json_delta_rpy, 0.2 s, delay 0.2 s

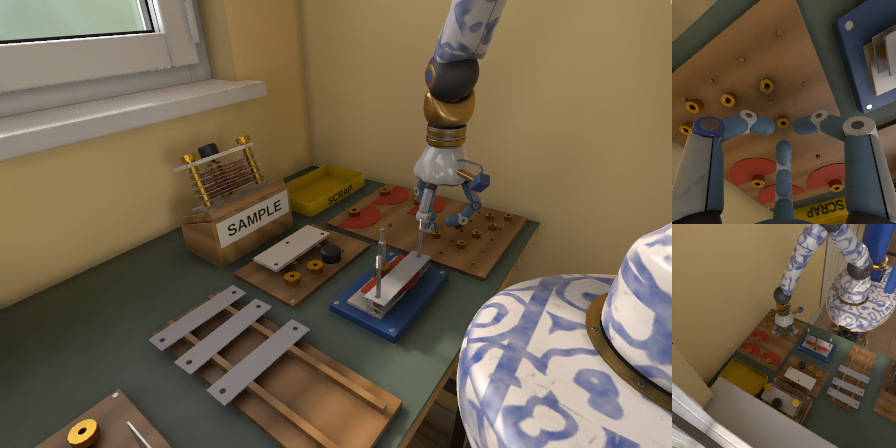R 382 -212 26, 0 0 -100, 87 50 0, 24, tips 0 -20 132, 17 10 133, -17 10 133. Base. Camera 149 348 365, 56 -67 -49, -78 -62 -5

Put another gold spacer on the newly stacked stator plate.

{"arm": {"position": {"x": -0.3, "y": -0.7, "z": -10.6}}}
